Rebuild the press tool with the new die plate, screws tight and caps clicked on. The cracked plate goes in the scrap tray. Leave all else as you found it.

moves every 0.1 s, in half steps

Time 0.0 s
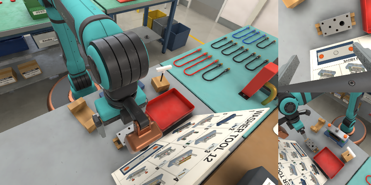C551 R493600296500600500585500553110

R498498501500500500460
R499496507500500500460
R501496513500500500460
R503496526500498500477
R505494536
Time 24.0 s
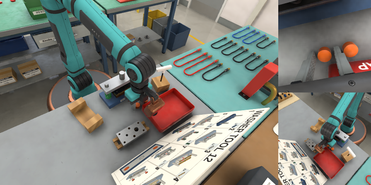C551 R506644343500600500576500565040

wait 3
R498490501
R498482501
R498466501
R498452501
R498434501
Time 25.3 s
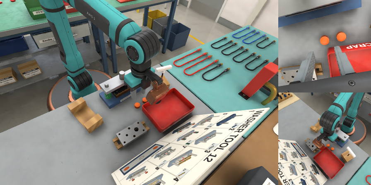C551 R506621343500600500577500564040

R487392514
R474410527
R455434546
R439456562
R430474575
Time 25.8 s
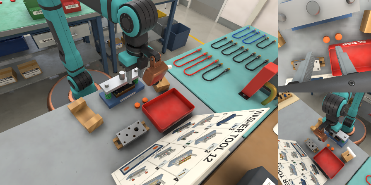C551 R500603349500600500577500564044

R427488578
R437498568
R451508556
R468520537
R482532522
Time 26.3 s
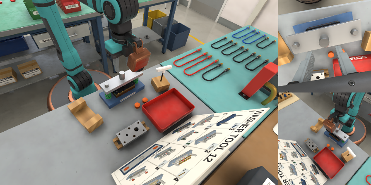C551 R488603362501600500577500564044

R492540509
R498544504
R498540501
R498538501
R498534501
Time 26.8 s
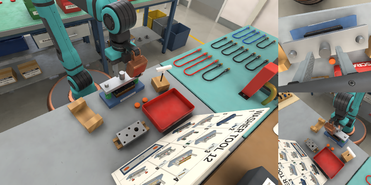C551 R487612363500600500577500564044

R499532503
R499528503
R499522503
R498514501
hold
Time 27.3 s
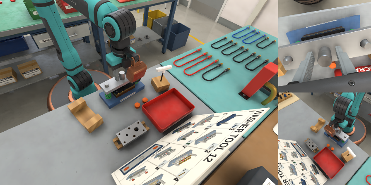C551 R487618363500600500577500564044

hold
hold
R498498501500500500460
R498498501500500500460
R498498501500500500471
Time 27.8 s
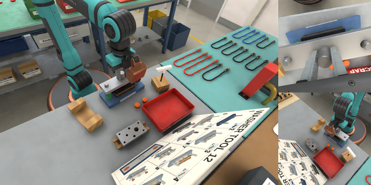C551 R487618363500600500577500564025

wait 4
R498496501
R498492501
R498490501
R498486501
R498482501
R498482501
R498482501
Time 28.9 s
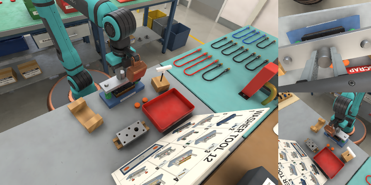C551 R487617363500600500577500564025

R498482501
R498476501
R498474501
R498474501
R498478501
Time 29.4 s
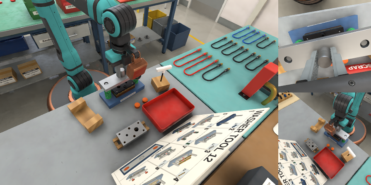C551 R487614363500600500577500564025

R498480501
R498480501
R498478501
R498478501
R498480501
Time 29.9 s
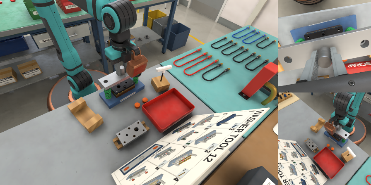C551 R487611363500600500577500564025

hold
hold
hold
R498486501
R499478503
R499462503
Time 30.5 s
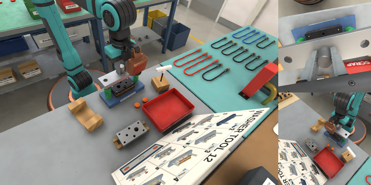C551 R487608363500600500577500564025

R497450502
R495438499500502500500
R492438493499506498500
R485450486500518500500
R476466479500528500500
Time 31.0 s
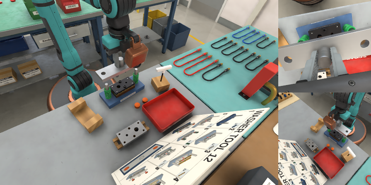C551 R486598362501600500579500562025

R471482473500536500500
R469490469500540500500
R468494468500540500500
R467494466498542501500
R468492468498540501500
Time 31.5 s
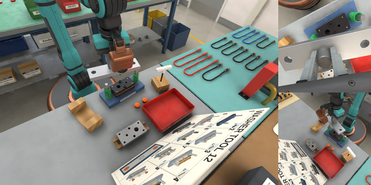C551 R481597356501600500592499540025

R466492469498540501500
R466494469500540500500
R465496467500540500500
R468496468500540500500
R468494468500540500500
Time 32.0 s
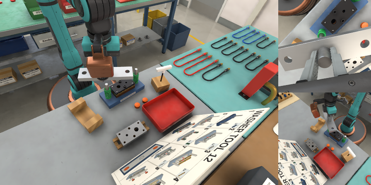C551 R473597348500600500600500508025

R468494468500540500500
R465494467500542500500
R465494467498542501500
R465496467498540501500
R463500468498540501500
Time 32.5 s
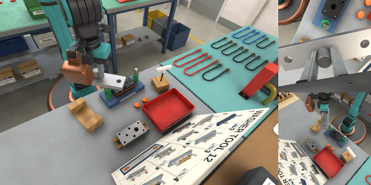C551 R467597341500600500598500478025

R462504466500540500500
R458510466500540500500
R457514465500540500500
R454516464500540500500
R454518464500540500500
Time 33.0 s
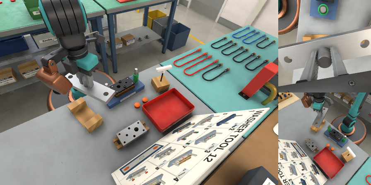C551 R458600333501600500587499451025

R457522465500540500500
R461528467500538500500
R470542476499528503500
R479554484499516503500
R490560494
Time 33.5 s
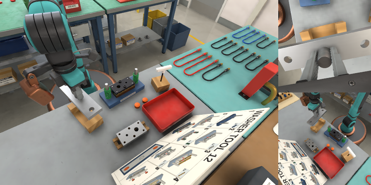C551 R451608327500600500573500432025

R496554500
R498540504
R499526503
R499512503
R500502500
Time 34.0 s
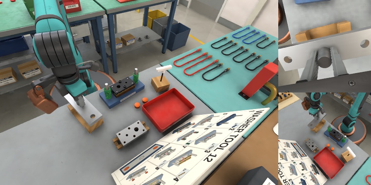C551 R450618326500600500573500431025

hold
hold
hold
R499500503
R499506503
R499516503
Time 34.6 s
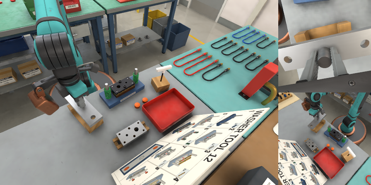C551 R450619326500600499573500431025

R499524503
R499530503
R499532503
R499526503
R499518503
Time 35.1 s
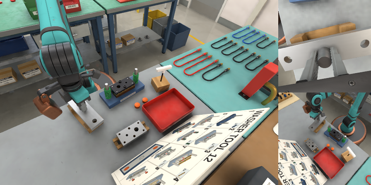C551 R450626326500600500573500431025

hold
hold
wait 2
R498496501
R500498500
R500500500
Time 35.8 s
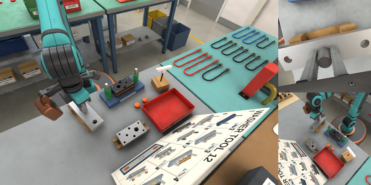C551 R450628326500600499573500431025

R501500502
R499500503
R499500503
R498500501
R498500501
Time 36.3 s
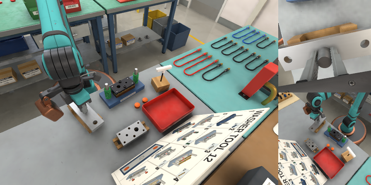C551 R451629326500600500573500431025

R498500501
R499500503
R499502503
R499504503500500500500
R498494501
hold
hold
R499494503
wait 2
R501496502
R501500502500500500519
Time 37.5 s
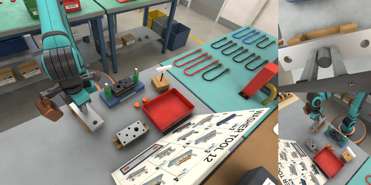C551 R450629326500600500573500431027

hold
R499502503
hold
hold
R498498501
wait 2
R498490501
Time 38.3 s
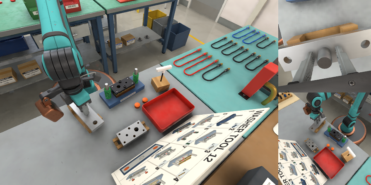C551 R450630326500600500573500431044

R499482503
R499466503
R499452503
R499434503
R501418502
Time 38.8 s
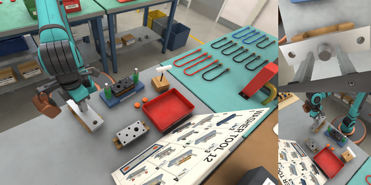C551 R450623326500600500573500431044

R507408505
R517406509500502500496
R534420520500504500500
R553438532500508500500
R574462545500510500500
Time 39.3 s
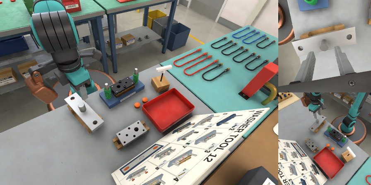C551 R454607328500600499572500430040

R592478556500514500500
R602490562500514500500
R606494564501514497500
R606496564501514497500
R606496564501514497500
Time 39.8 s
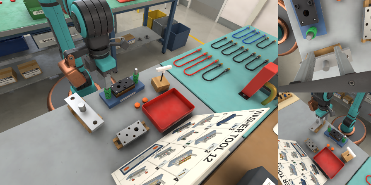C551 R475603341500600499564500423040

R607496566502514499500
R608494565502514499500
R608496565502514499500
R606496561501516497500
R605496562501516497500
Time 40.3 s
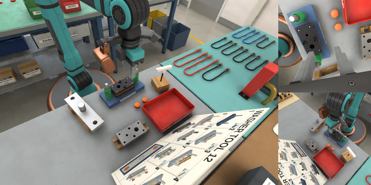C551 R498602354499600499556500417040

R606496564501514497500
R607496563502514499500
R609496562502514499500
R607496563502514499500
R603496563502514499500
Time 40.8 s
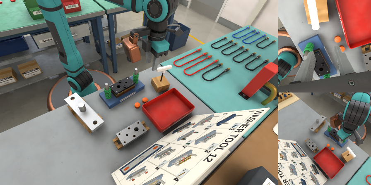C551 R520601366499600499546500411040

R590502557502512499500
R575508547502512499500
R549522530
R526532517
R507536508
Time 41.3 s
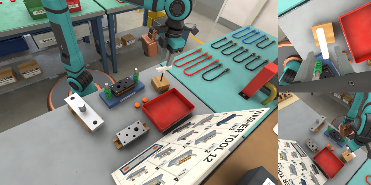C551 R535604375499600500540500408040

R501528502
R498516501
hold
hold
hold
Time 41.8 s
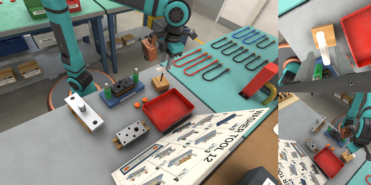C551 R535608375500600500540500408040

R496502500499500498494
R496508500
R497518502
R497526502500502500500
R497534502
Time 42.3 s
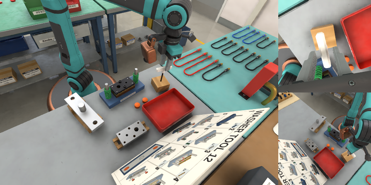C551 R535612376500600500540500408034

R495538503
R495538503500502500500
R497534502
R497528502
R498520501
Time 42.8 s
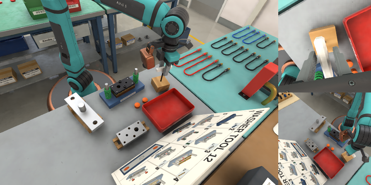C551 R535620376500600500539500408034

R498510501
hold
hold
hold
R496498500500500500466
hold
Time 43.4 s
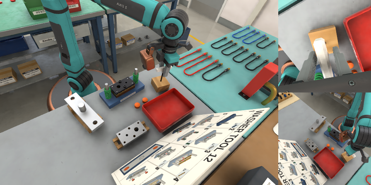C551 R535621376500600500539500408028

hold
hold
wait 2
R498490501
R498482501
R498470501
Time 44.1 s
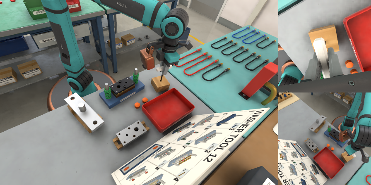C551 R535619376500600500539500408015

R498460501
R497454499
R497450499
R497452499
R497450499
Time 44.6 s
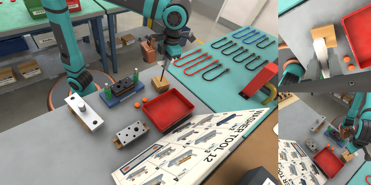C551 R535610376500600500539500408015

R498444501
R498436501
R493432499500498500500
R486436496500492500500
R474450492500480500500
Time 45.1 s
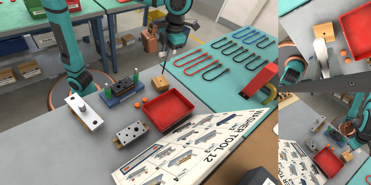C551 R534598375500600500541500409015

R465468488500470500500
R457484485500462500500
R453494486500458500500
R450496485498458501500
R451498482498458501500
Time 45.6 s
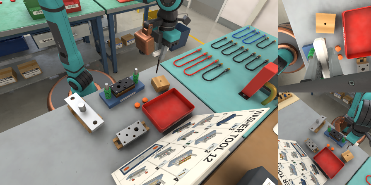C551 R525596372500600500564500423015

R451498482498458501500
R451498482500458500500
R451498482500458500500
R452496484499458498500
R452496484499458498500
